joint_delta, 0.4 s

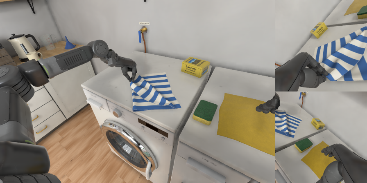R joints 112 47 -81 124 -104 71 -115, 459 -71 144, 2 20 -98, 94 34 9, 96, tips 15 -13 123, 21 106 124, 4 106 126, -13 107 121, -28 101 104. L joints 124 74 -115 85 111 -49 -22, 562 436 58, 8 -4 -100, -89 44 -9, 0, tips 15 -39 125, 25 -48 125, 5 -50 126, -10 -43 56, -22 -42 51. Torso joints 185. Head 36 32. Camera 147 55 428, 59 50 -63, 58 -81 -9

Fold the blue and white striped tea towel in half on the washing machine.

Rt500500500i500500500m500500500r500500500l500503499 L501419525422513472526500t502479492i496509496m500510494r500500500l501501501 E500500
